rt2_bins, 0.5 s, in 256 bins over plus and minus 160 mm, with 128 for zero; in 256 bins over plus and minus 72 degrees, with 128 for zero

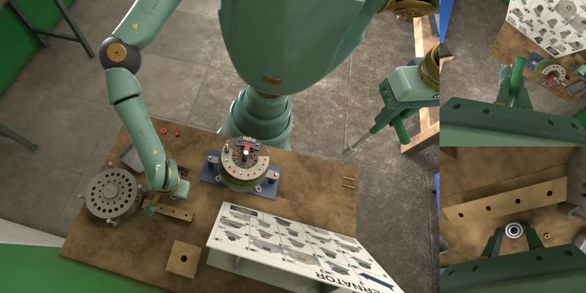R 531 -209 774, 0 0 -100, 0 -100 0, 44. L 359 220 1172, 0 0 -100, 34 -94 0, 14. Base. Camera 675 -20 1574, -40 -11 -91, -28 96 0

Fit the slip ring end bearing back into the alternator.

0 127 130 145 128 128 128 196 128 128 128 128 128 128 255 128 128 128
